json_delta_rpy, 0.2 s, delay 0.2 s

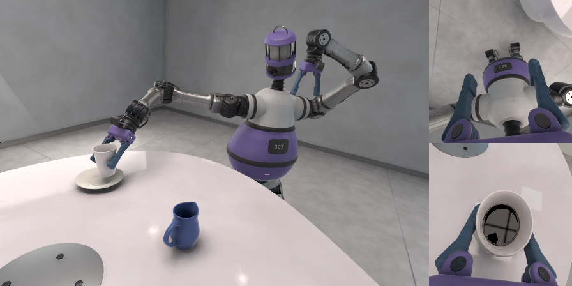R 415 -803 85, 57 -51 -64, -67 -74 0, 61. L 308 -23 322, 0 0 -100, 0 -100 0, 100. Camera 1185 -673 469, -88 28 -37, 26 96 10

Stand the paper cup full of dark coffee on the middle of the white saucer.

{"right": {"position": {"x": -0.4, "y": -3.9, "z": -0.1}, "grip": 0.60}}
